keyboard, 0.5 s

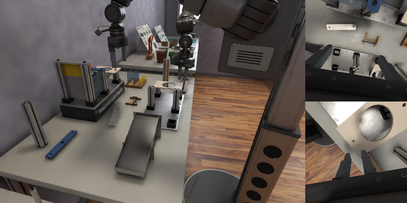R 176 369 984, -1 100 0, -80 0 59, 26. L -157 235 840, 0 100 0, 24 0 97, 110. Base. Camera 1301, 0 47 88, 100 -1 0

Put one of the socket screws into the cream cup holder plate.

R> d21 f58 w69 q26
